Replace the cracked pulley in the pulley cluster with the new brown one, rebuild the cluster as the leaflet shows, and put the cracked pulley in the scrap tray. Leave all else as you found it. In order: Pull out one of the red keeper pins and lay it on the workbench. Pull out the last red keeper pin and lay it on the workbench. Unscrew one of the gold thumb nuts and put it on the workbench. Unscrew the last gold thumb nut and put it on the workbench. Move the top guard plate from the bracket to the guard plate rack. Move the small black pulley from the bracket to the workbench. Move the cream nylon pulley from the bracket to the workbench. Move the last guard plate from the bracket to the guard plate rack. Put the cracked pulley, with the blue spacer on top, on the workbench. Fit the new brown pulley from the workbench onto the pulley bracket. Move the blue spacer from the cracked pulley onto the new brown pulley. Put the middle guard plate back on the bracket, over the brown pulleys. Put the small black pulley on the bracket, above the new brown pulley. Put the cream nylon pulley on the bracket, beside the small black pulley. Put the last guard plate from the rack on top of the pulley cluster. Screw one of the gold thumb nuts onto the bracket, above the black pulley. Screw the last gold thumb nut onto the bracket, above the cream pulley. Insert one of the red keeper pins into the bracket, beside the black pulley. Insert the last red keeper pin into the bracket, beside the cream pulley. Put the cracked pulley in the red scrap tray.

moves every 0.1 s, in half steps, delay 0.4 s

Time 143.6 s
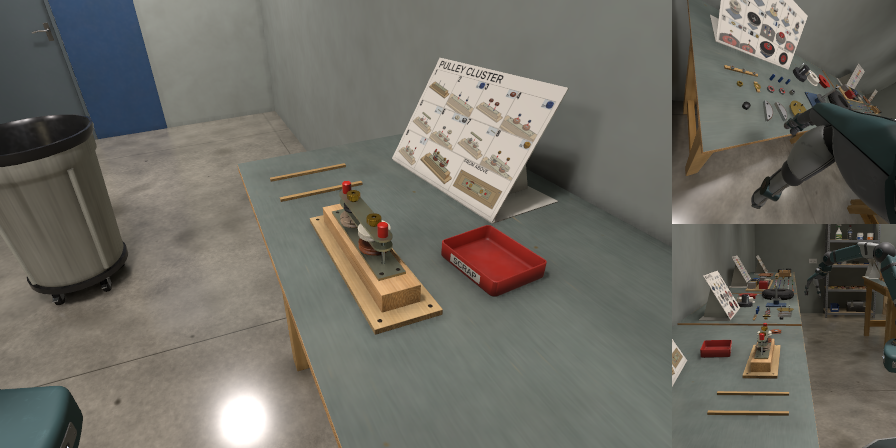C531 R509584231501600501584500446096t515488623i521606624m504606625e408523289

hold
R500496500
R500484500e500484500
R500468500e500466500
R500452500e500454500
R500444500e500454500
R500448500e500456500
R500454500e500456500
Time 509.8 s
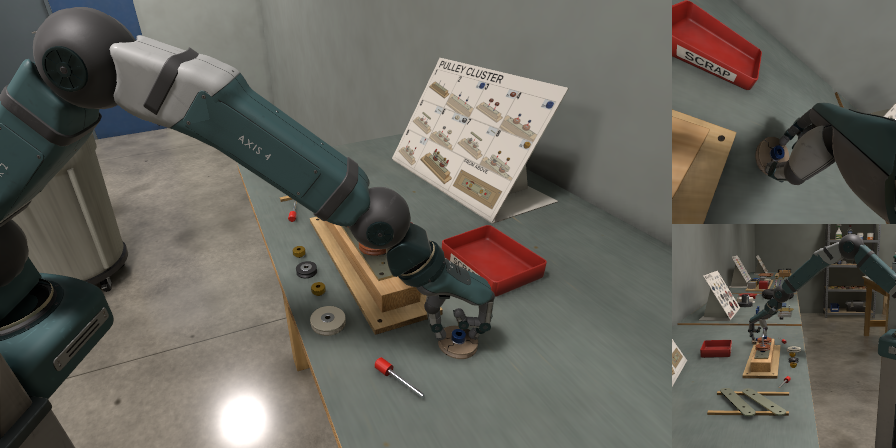C531 R536618368500600500600500495016t515525624i516568625m506544574e435516370

Rt500505499i501496499m500500497
Rt500507498i501493498m500500497
Rm500500497
Rt500509498i501491498m500500497
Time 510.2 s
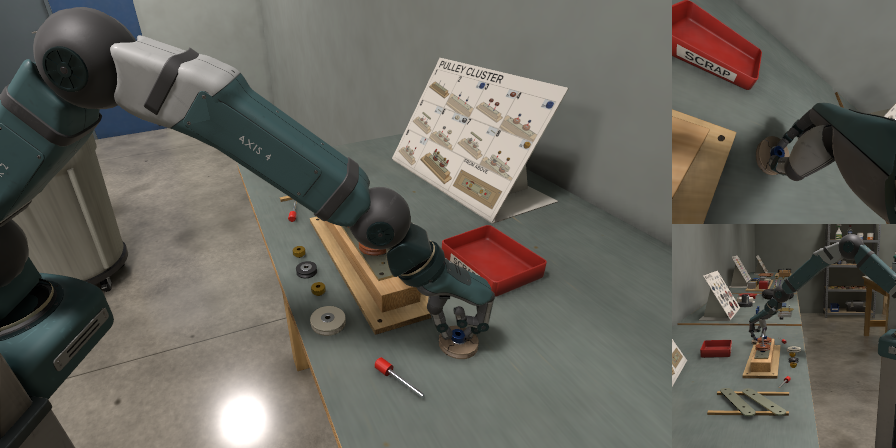C531 R536618368500600500600500495005t516533623i516562624m506544569e435516370

Rm500500497
Rt501510498m500501498
Rt501510497i501490497m500501498
hold
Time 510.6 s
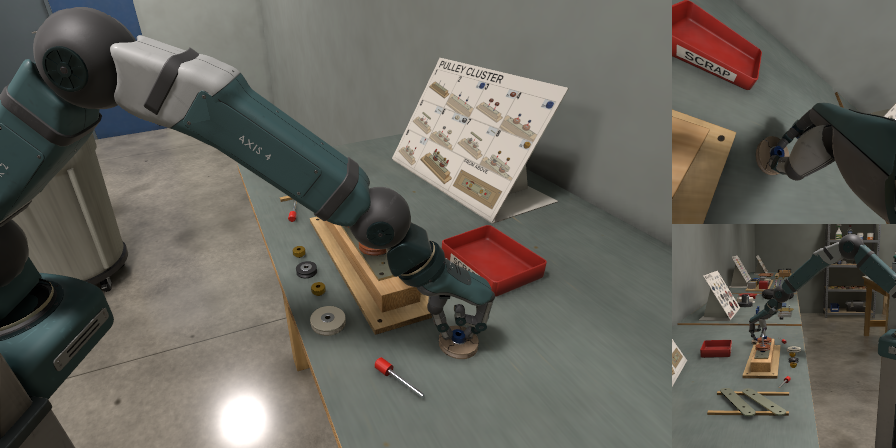C531 R537618368500600500600500495005t516533623i516562624m506544566e435516370

hold
R500498500
R500494500
R500488500
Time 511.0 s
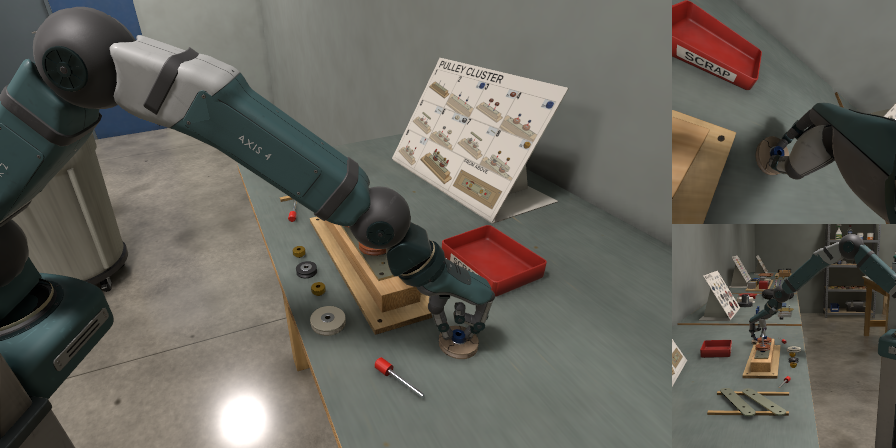C531 R536617368500600500600500495005t516533624i516562624m506545563e435516370

R500482500
R500480500
R500480500
R500486500
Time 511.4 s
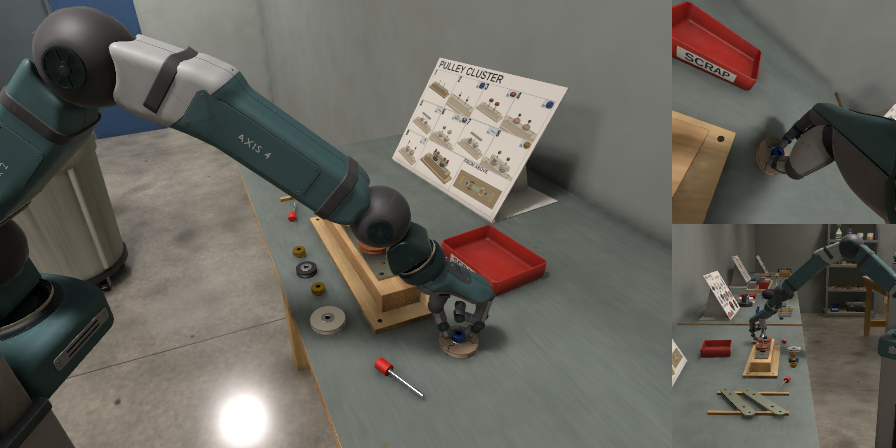C531 R536617368500600500600500495005t516533624i515562624m507545562e434515370

hold
hold
hold
R500482500
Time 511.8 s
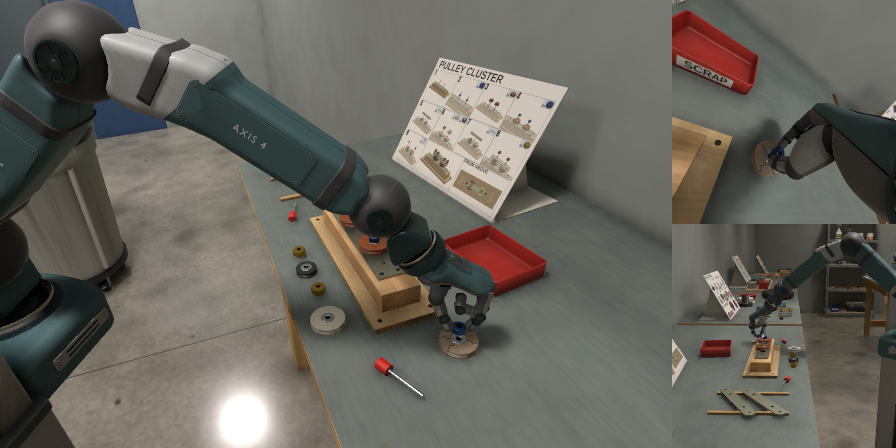C531 R536613368500600500600500495005t516533624i515562624m507545562e433514370

R499462503
R497446504
R497440506499498498500
R490444519500496500500
R483448535500494500500
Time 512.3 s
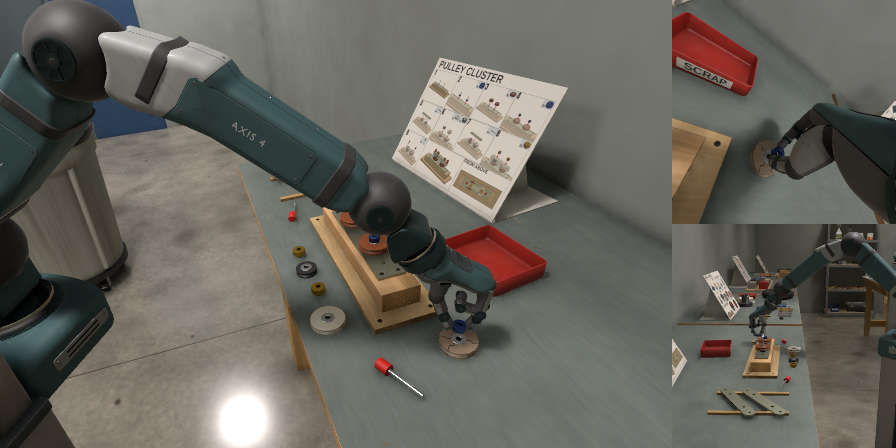C531 R537612368500600500600500495005t516533624i515562624m507545562e432513370

R475454550500492500500
R472458557500490500500
R469462563500488500500t500510497i502489497
R466460567500488500500
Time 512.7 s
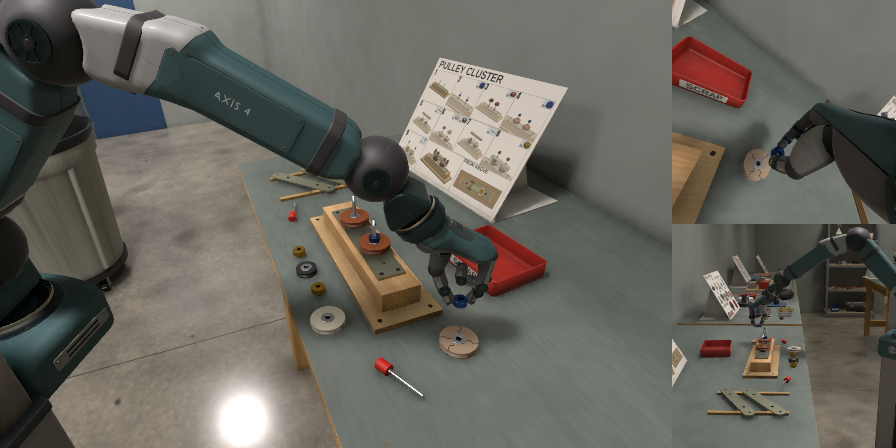C531 R536600370500600500600500496005t516533624i515562624m507545562e427509371

R462462571501488502500
R461466574501486502500
R460476580501484502500
R459484582500484500500
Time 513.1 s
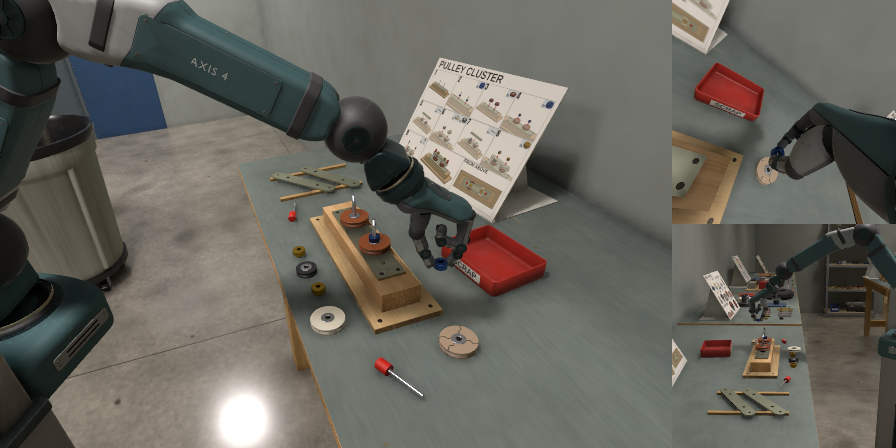C531 R530591381501600500600499503005t516533624i516562625m507545562e420503374

R457490583500484500500
R458492581501484502500
R460492581501484502500
R463494582500484500500
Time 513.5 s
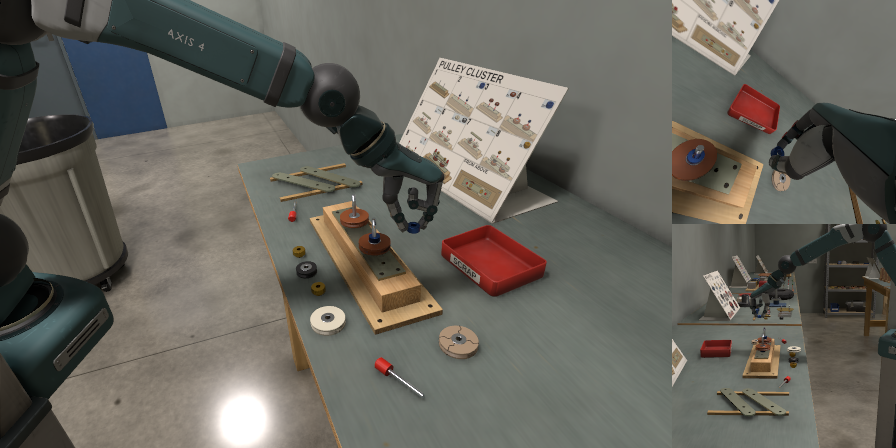C531 R521584398500600500599500514005t515533624i516562625m507545562e411498379

R465496581500484500500
R467500576500484500500
R471500571500486500500
R473498567501486502500
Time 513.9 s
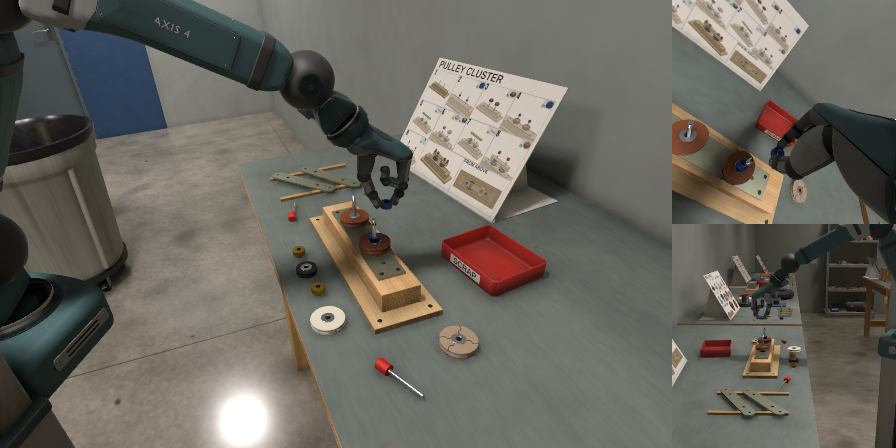C531 R513582412500600500597500524005t515533624i516562625m507545562e407496382

R474504560501488502500
R476516552500490500500
R484532534
R491542517500498500500
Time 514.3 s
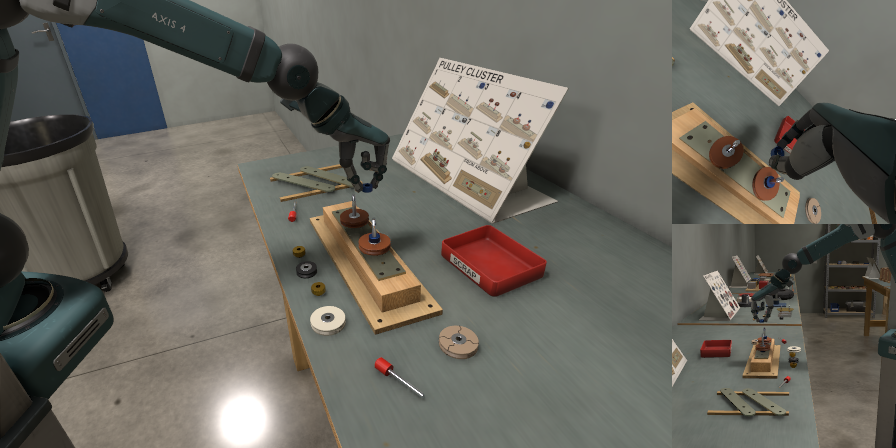C531 R507582427501600500594499535005t515533624i516562625m507545562e404496385

R495530507
R497512504500500500500
hold
hold
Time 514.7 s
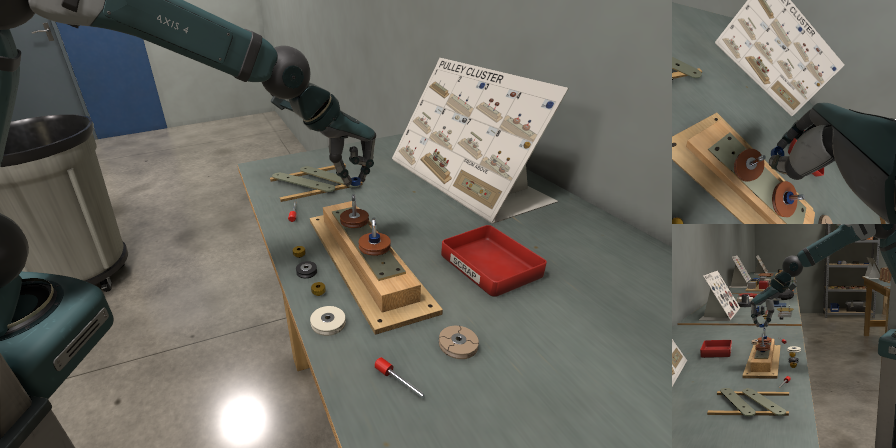C531 R502585436500600500591500542005t515533624i516562625m507545562e404496388

hold
R497500499
hold
hold
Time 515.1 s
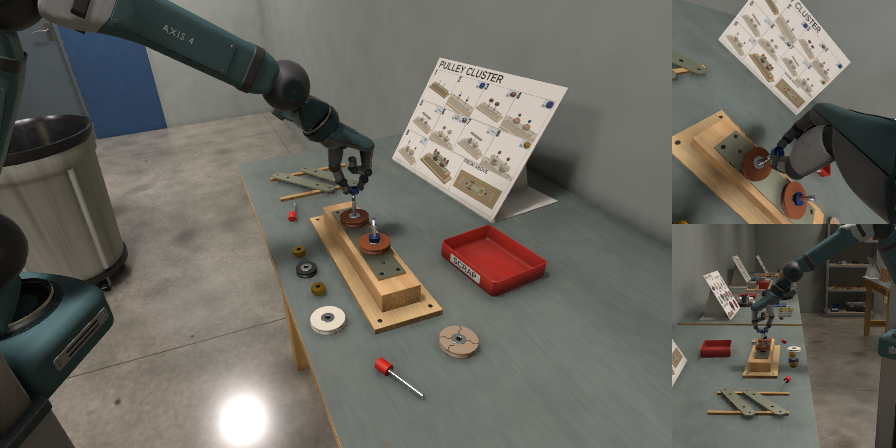C531 R502589437500600500591500542005t515533624i516562625m507545562e406497388

R500502500
R500504500
R500504500
R500504500
R500504500
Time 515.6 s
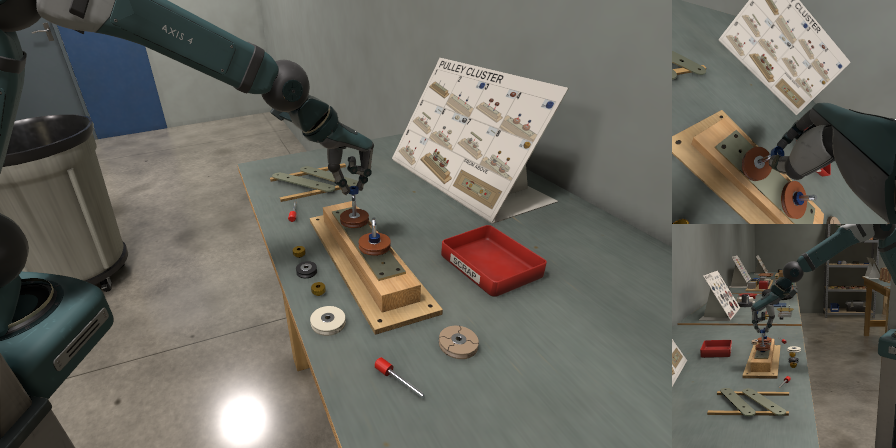C531 R501589437500600500591500542005t515533624i516562625m507545562e405497388

R499504498
R497504499
R498504501
R500506500
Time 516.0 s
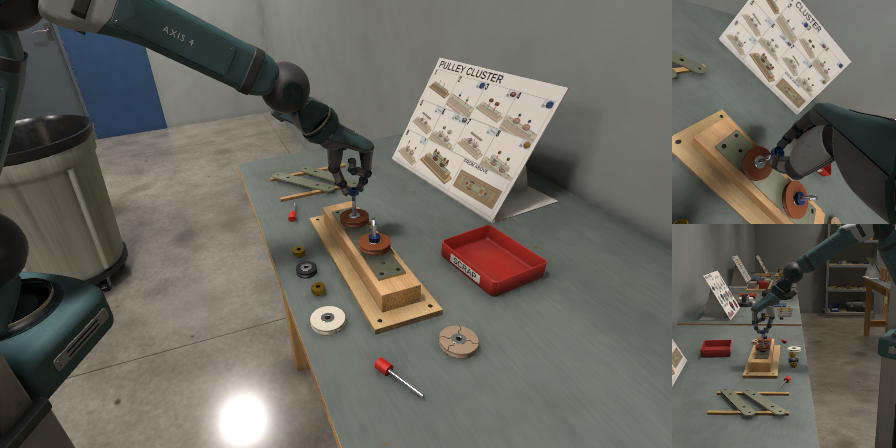C531 R501590437500600500591500542005t515533624i516562625m507545562e406497389

R502508499
R502508499
R500508500
R499508498
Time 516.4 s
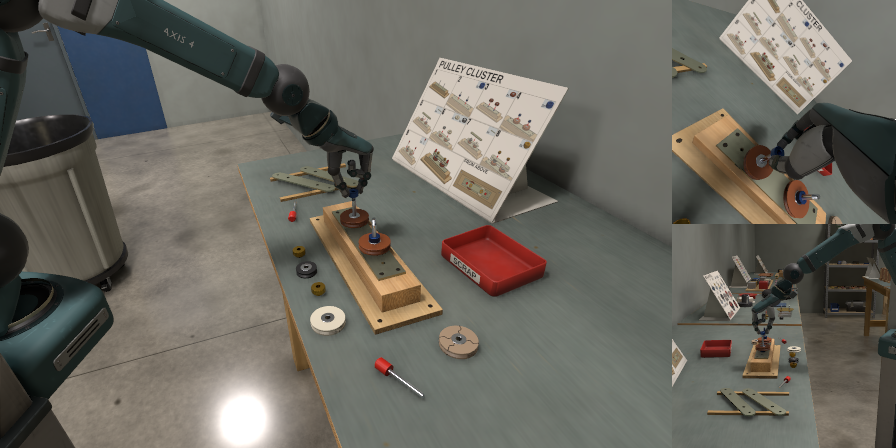C531 R501591437500600500591500542005t515533624i516562625m507545562e406497389

hold
hold
hold
R500502500
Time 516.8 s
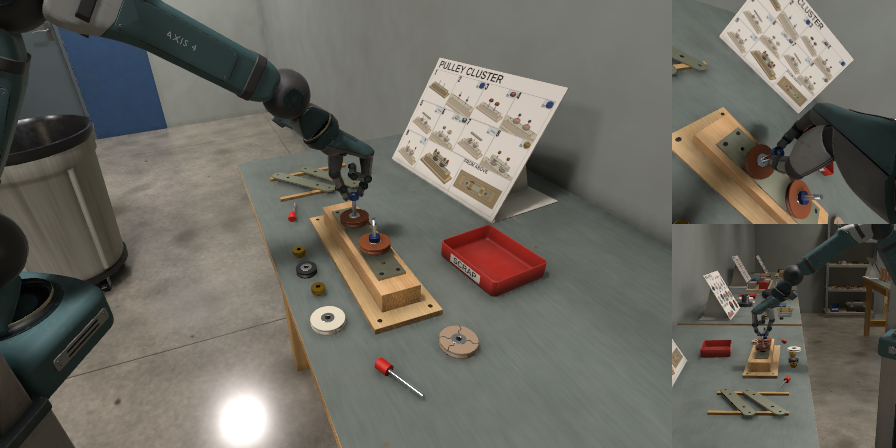C531 R501593437500600500591500542005t515533624i516562625m507545562e407497389

R501508502
R501512502
R501514502
R501512502
R501510502
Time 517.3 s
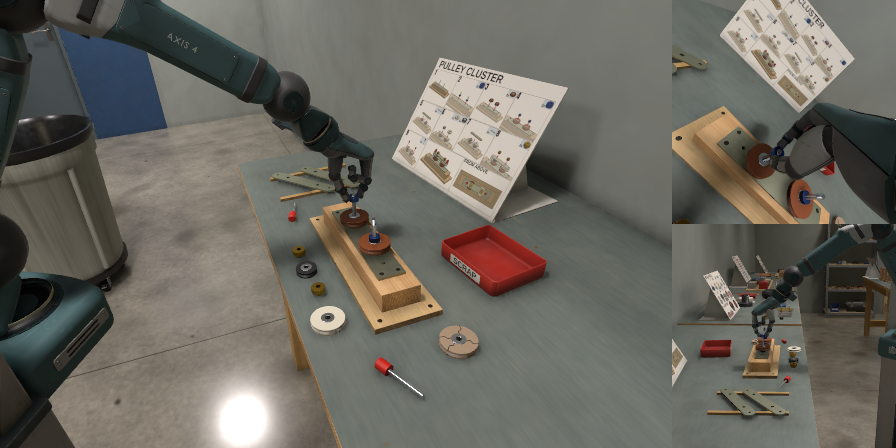C531 R501594437500600500591500542005t515533624i516562625m507545562e407498389

R500510500
R500512500
R500512500
R500512500
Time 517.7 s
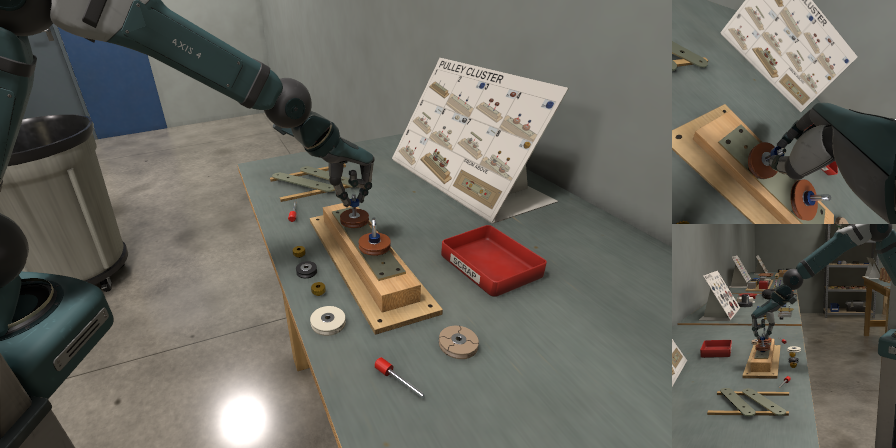C531 R501596437500600500591500542005t515533624i516561625m507545562e408498390

R500510500
R500510500
R500508500
R500508500
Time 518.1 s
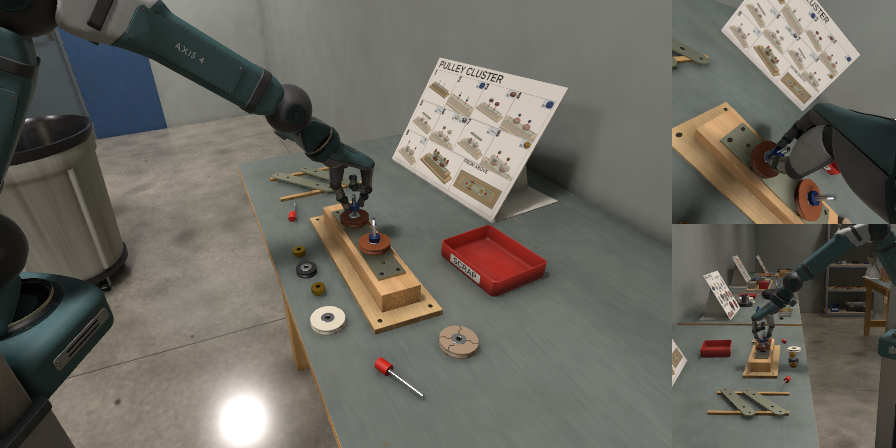C531 R501598437500600500591500542005t515533624i516561625m507545562e409499390

R499508498
R499506498
R500504500
R500504500
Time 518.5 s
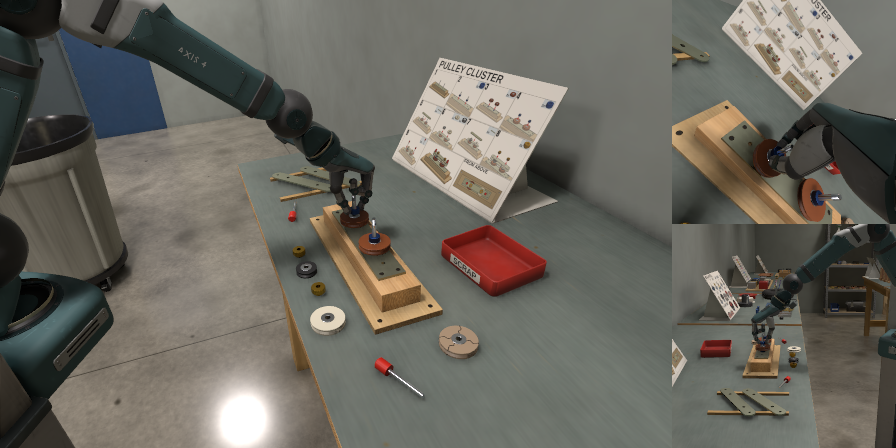C531 R501600437500600500591500542005t515533624i516561625m507545562e410499391

R500504500
R498506501
R500500500
hold
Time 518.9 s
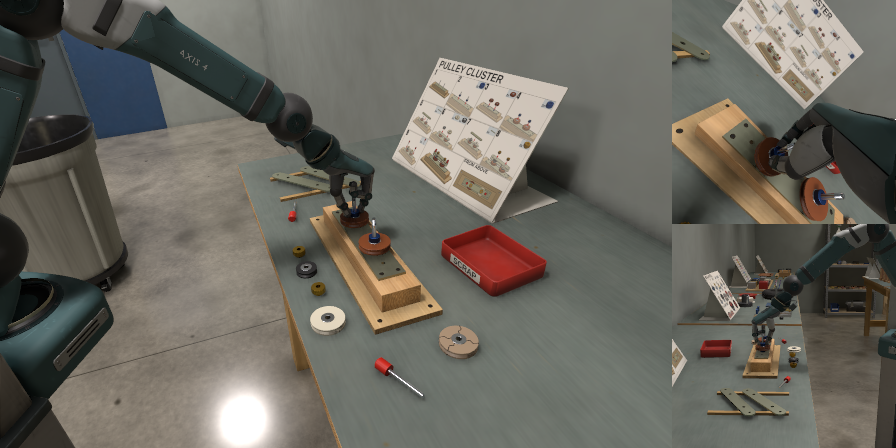C531 R501601437500600500591500542005t515533624i516561625m507545562e410500391

hold
hold
hold
hold
Rt501509498i501490497
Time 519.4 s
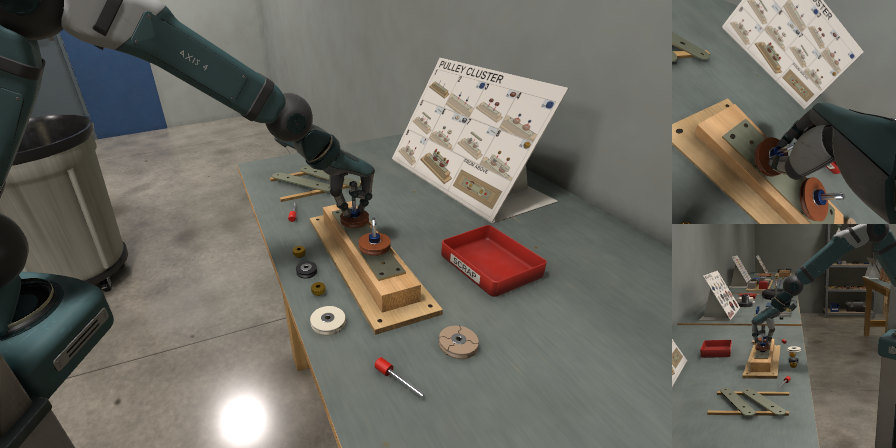C531 R501601437500600500591500542005t515533624i516561625m506545562e410500391

Rt501504499i501495499
Rt500499500i500501500
Rt500498500i500503500
Rt500496500i500505500
Rt500489500i500511500m500500502
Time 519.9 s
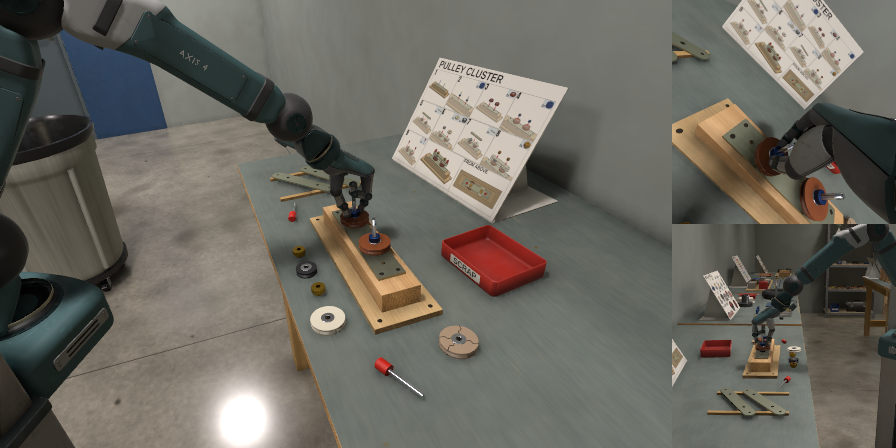C531 R501601437500600500591500542005t515533624i516561625m506545562e410500391

Rt500489500i500511500m500499508
Ri499511500m500499507
R501500502i499503500m500500511
Rm500500510
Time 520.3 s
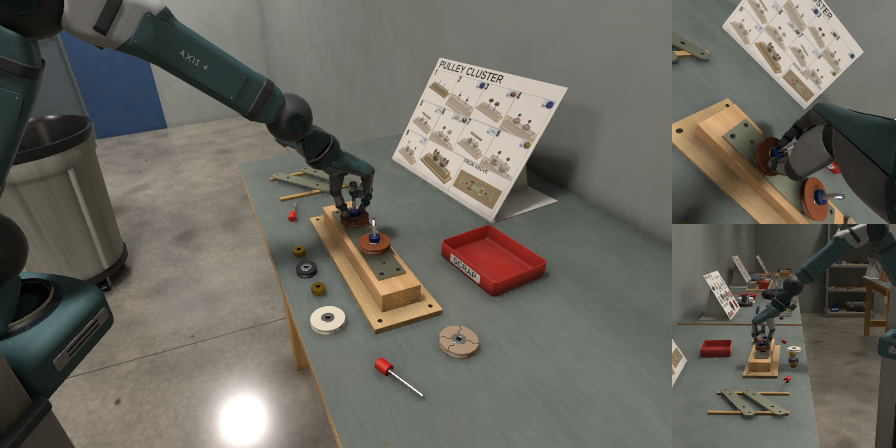C531 R501602437500600500591500542011t515529624i516565625m506545562e410500391

Rm500501511
hold
Rm499501504
Rm499501503
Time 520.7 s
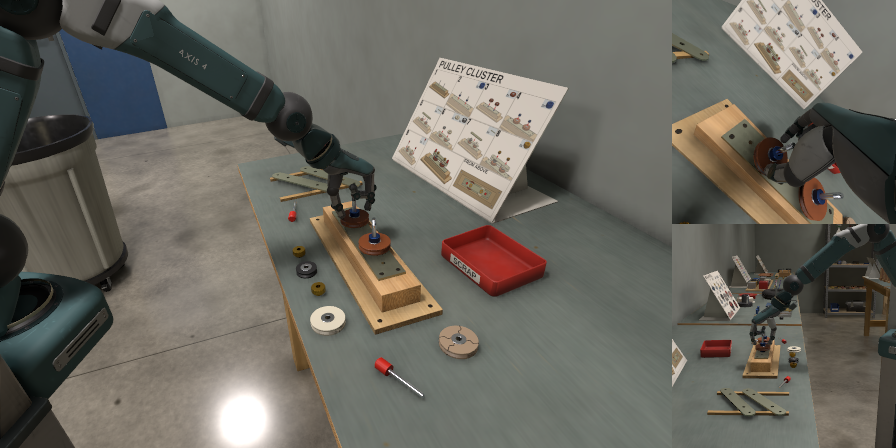C531 R502601437500600500591500542025t515520624i515576625m506543571e410499391

hold
hold
R499486498
R499466498
R500450500m500500499
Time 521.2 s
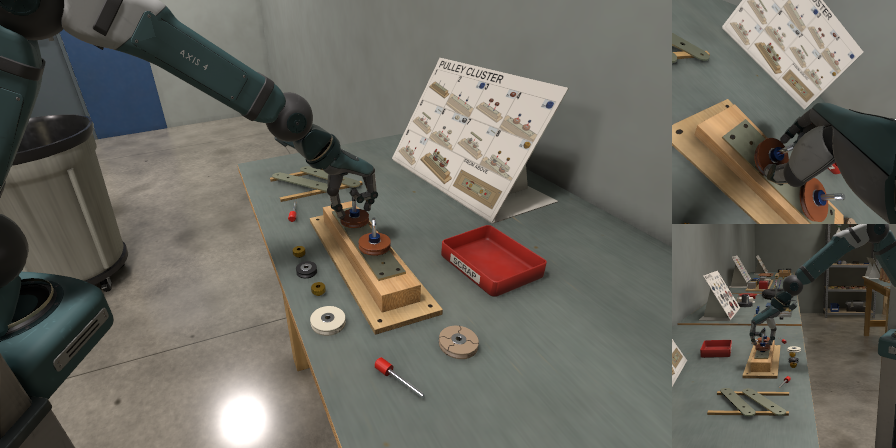C531 R501601437500600500591500542025t515519624i515575625m506544580e410500391

R500444500m500499498
R496442509500498500500m500499497
R490444524500494500500
R483460544500490500500m501499498
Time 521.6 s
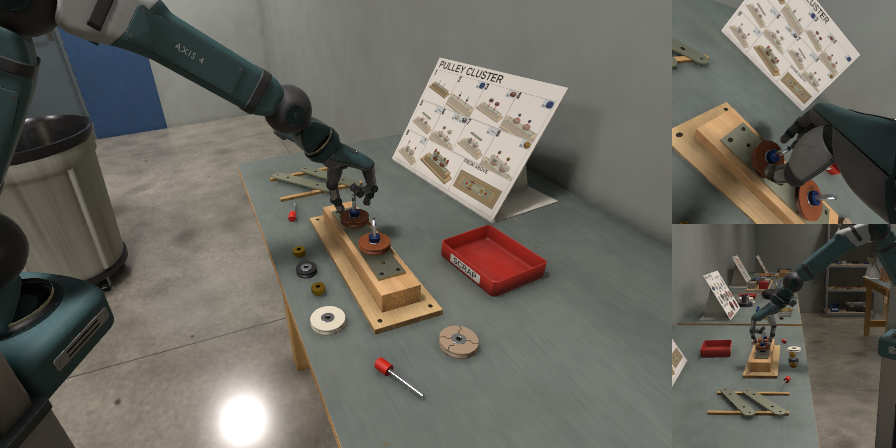C531 R501597437500600500591500542026t515519624i515575625m506544581e409499390

R479482562500488500500m501499498
R474500574500484500500m500500498
R470506578500484500500m500501497
R466506583500484500500
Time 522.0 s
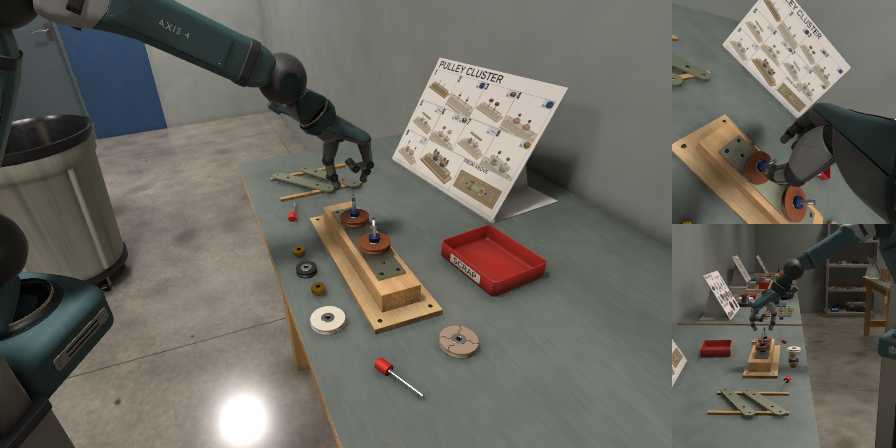C531 R499585442500600500589500545025t515519624i515575625m506543578e404496389

R464508584500484500500m500500499
R462510588500484500500
R460514589500484500500
R462518588502484499500
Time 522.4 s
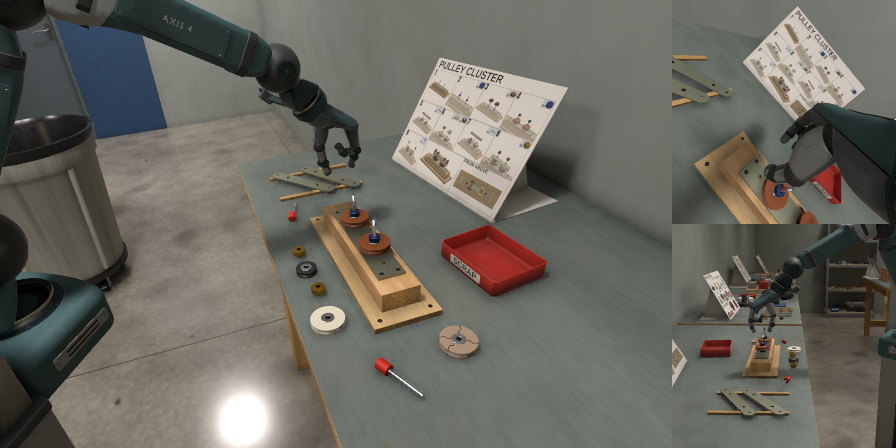C531 R495585455500600500584500554025t515519624i515575625m506544575e404497392

R464526584502484499500
R465530581500486500500
R463534582500486500500
R464532579500486500500
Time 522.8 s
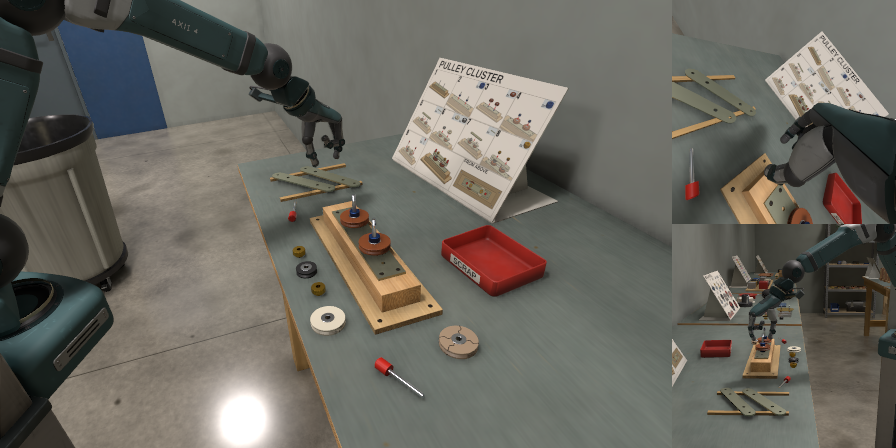C531 R487587472500600500577500564025t515519624i515575625m506544574e404499399

R466528578502486499500
R469526572502488499500
R472524568502490499500
R474522565500490500500
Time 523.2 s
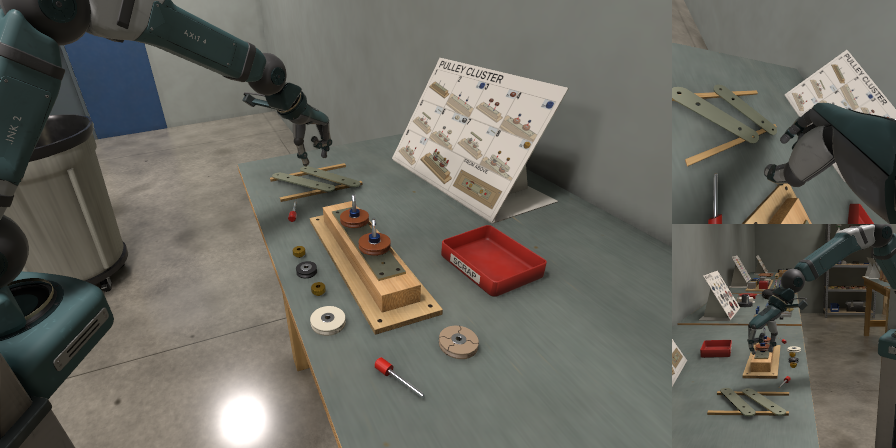C531 R480594489500600500570500572025t515519624i515575625m506544574e406503407

R473520563500490500500
R476524557500492500500
R478530551502492499500
R485540536
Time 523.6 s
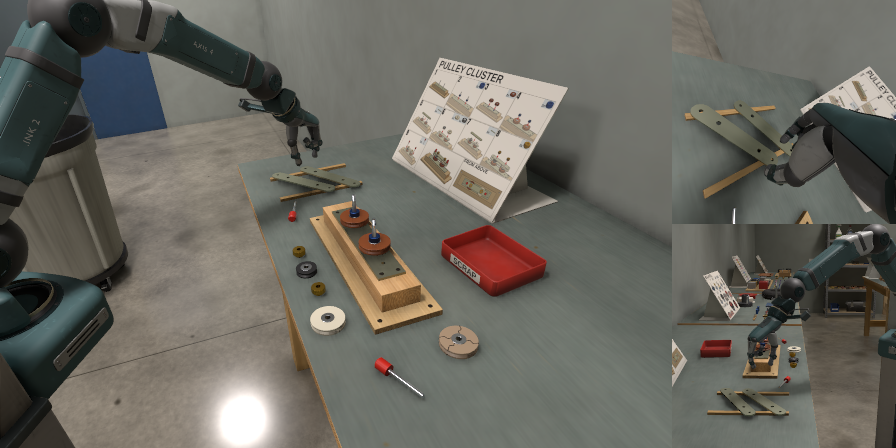C531 R474599503500600500563500577025t515519624i515575625m506544574e408509415

R492546518
R497534506500500500500
R498514501
hold
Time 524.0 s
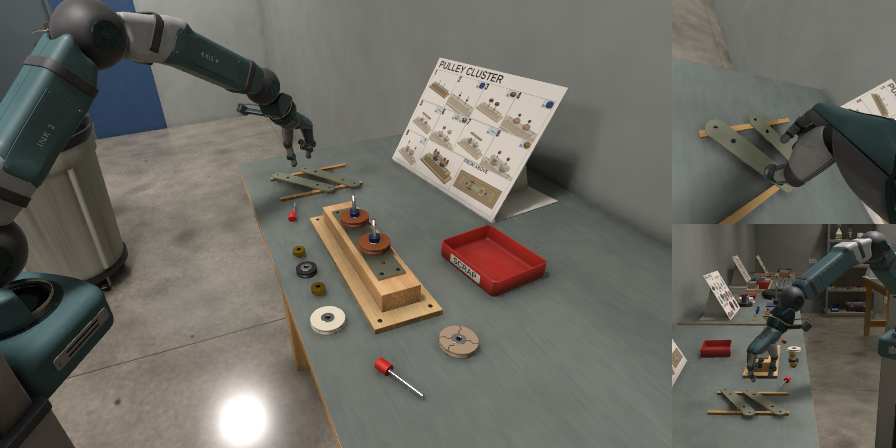C531 R470605514500600500558500581025t515519624i515575625m506544574e409515423

hold
hold
Rt500498501i500502501m500500502
Rt500491502i501511502m499499513
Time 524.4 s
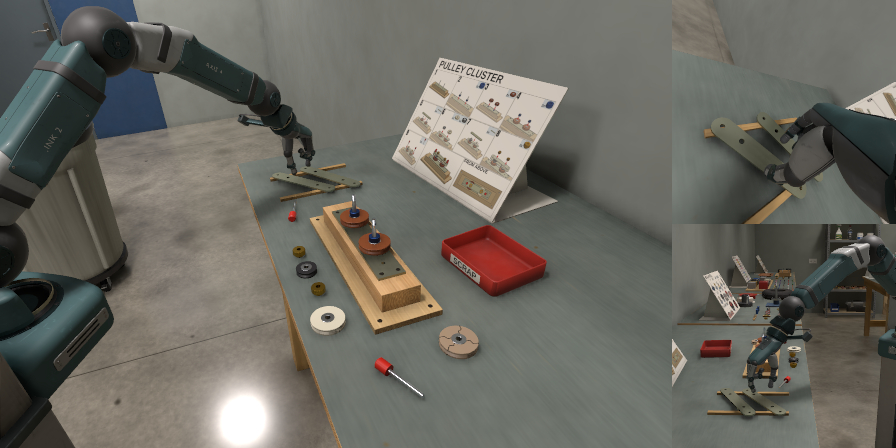C531 R469610515500600500558500581025t515519624i515575625m506544574e410518426

Rt500480501i501521501m498515536
Rt500474499i505524499m498547547
Rt500478497i504517498m499560535
Ri505511497m500542515
Ri502505499m500523501
Rm500510499
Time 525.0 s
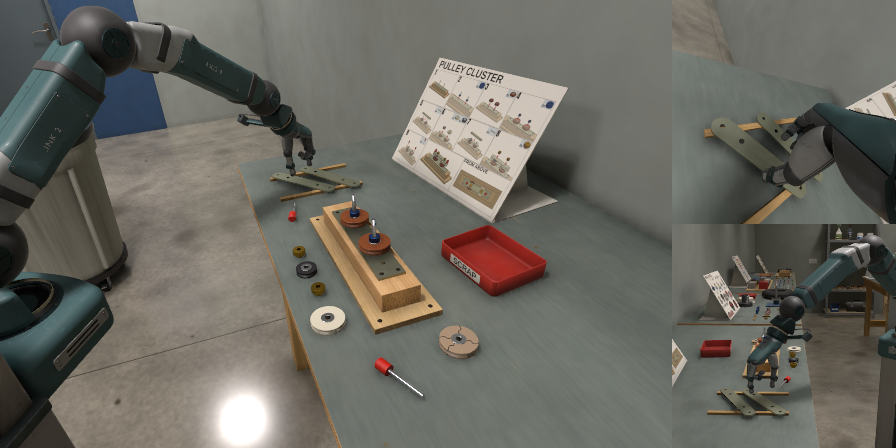C531 R469610515500600500558500581040t515510626i516586627m505543590e410518425

Rt500499500
hold
hold
hold
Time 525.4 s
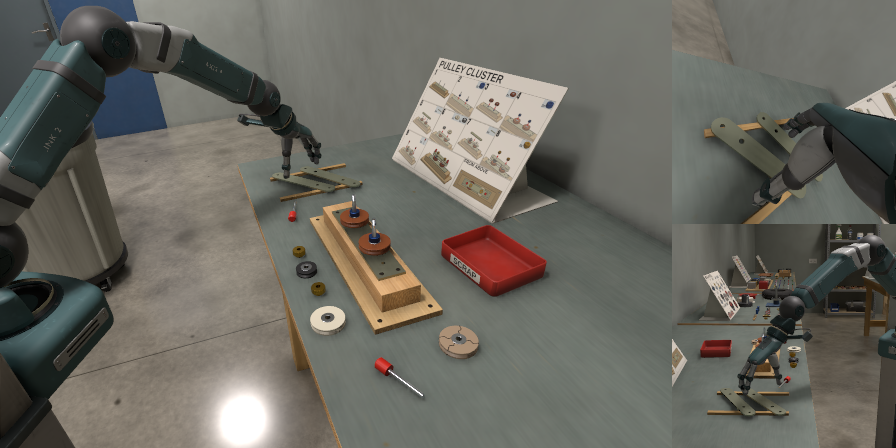C531 R469610515500600500558500581096t515489623i521605624m504600626e410518425

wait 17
Rt500504501i500497501m500497500
Rt500517501i500484501m500487500
hold
Rt500513500i500488500m500487500
Rt500512500i500489500m500488500
Rt500514500i500488500m500488500
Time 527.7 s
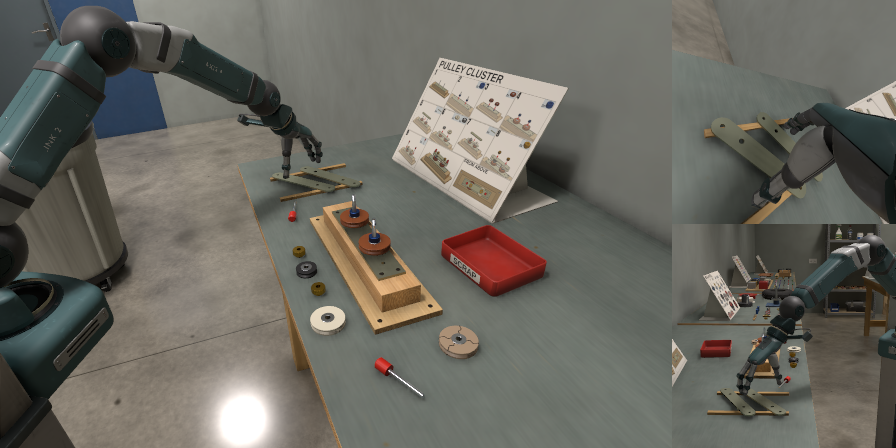C531 R469610515500600500558500581096t515488623i521605624m504606625e410518425

Rt500507500i500488500m500488500
Rt500504500i500495500m500490500
Rt500503500i500496500m500495500
Rm500497500
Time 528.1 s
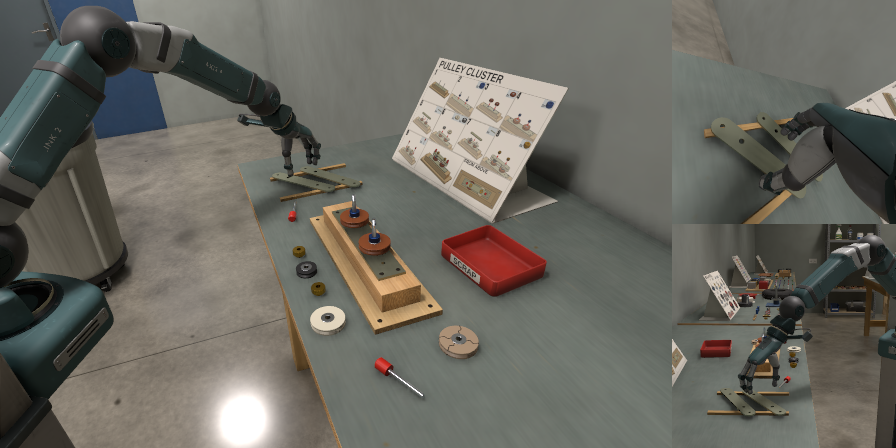C531 R469610515500600500558500581067t515507624i521587625m504590625e410518425

Rt501500500m500499500
Rt500504500i500496500m500497500
Rt500501500i500499500m499500500
R500504500i500501500m500500501
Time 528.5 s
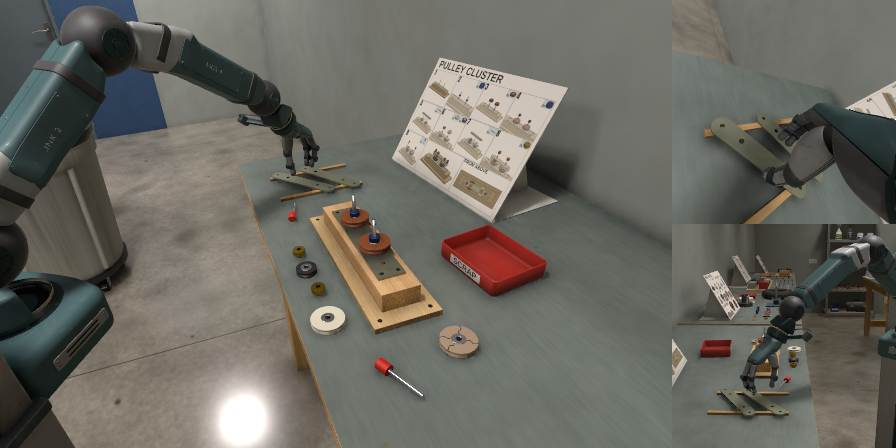C531 R469610515500600500558500581045t515516624i521576625m504577625e410518425

R500508500m500501500
R500512500
R500514500
R500516500
R500518500
R500520500
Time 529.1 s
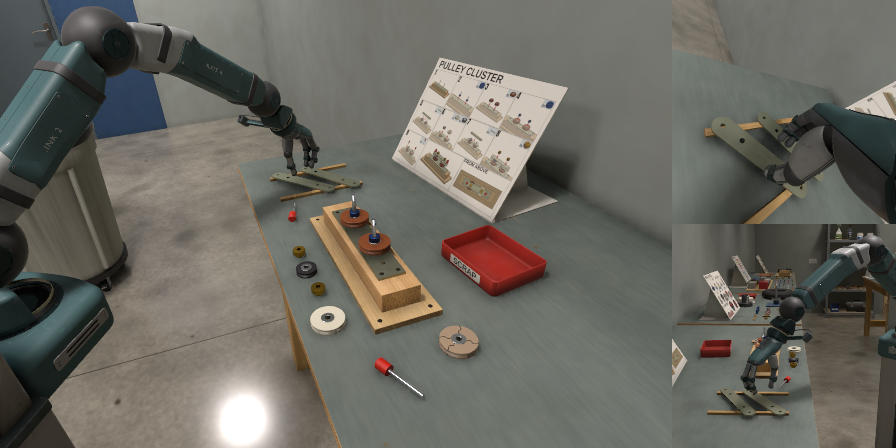C531 R469611515500600500558500581042t515518624i521575625m504576626e410518426

R497518499
R497516499
R500512500
R500508500
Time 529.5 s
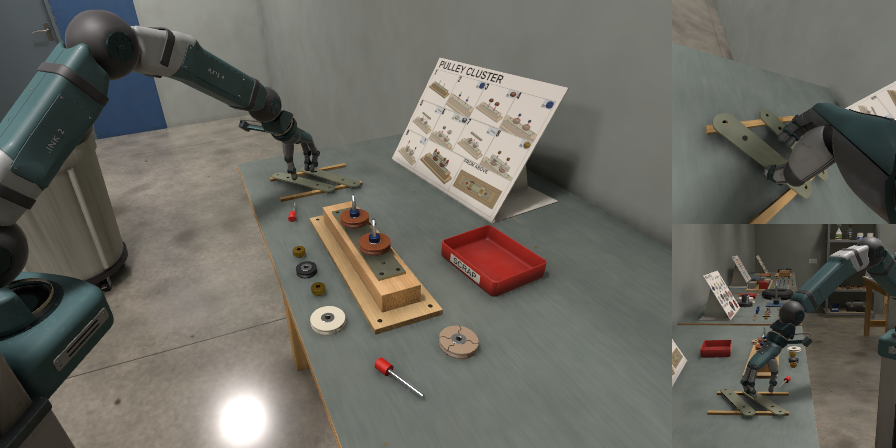C531 R469614515500600500558500581042t515518624i521575625m504576625e410519427

hold
R500500500
hold
hold
